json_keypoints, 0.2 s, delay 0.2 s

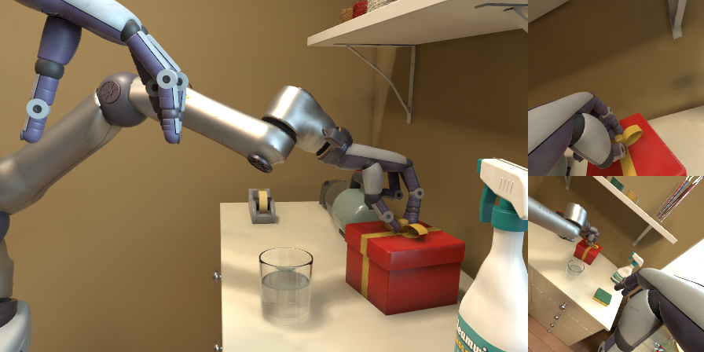R 396 -215 304, 0 0 -100, 99 15 0, 106, tips 16 -12 136, 28 115 137, 6 116 138, -18 116 134. L 781 78 126, 32 -19 -93, -92 -30 -26, 12, tips 16 -35 137, 24 -65 138, 5 -63 138, -11 -28 70. Camera 536 -680 354, 2 98 -20, 100 -2 1
{"right": {"points": [396.0, -214.6, 423.7, 333.9, -223.9, 303.7, 458.1, -205.2, 303.7], "thumb": [16.4, -12.2, 135.7], "index": [28.4, 114.7, 137.3], "middle": [5.5, 115.8, 137.9], "ring": [-17.6, 115.8, 133.9]}, "left": {"points": [742.3, 100.6, 236.9, 766.3, 72.9, 121.4, 795.9, 82.7, 129.8], "thumb": [16.2, -34.9, 136.6], "index": [23.6, -64.8, 137.7], "middle": [5.5, -62.6, 138.1], "ring": [-11.0, -27.9, 70.2]}}

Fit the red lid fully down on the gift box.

{"right": {"points": [396.0, -214.8, 423.7, 334.0, -224.1, 303.7, 458.2, -205.4, 303.7]}, "left": {"points": [742.2, 101.2, 230.0, 771.9, 75.3, 116.2, 790.2, 81.4, 121.3], "thumb": [16.4, -40.8, 134.9], "index": [23.6, -62.2, 136.5], "middle": [5.5, -59.1, 136.5], "ring": [-11.0, -27.9, 70.0]}}
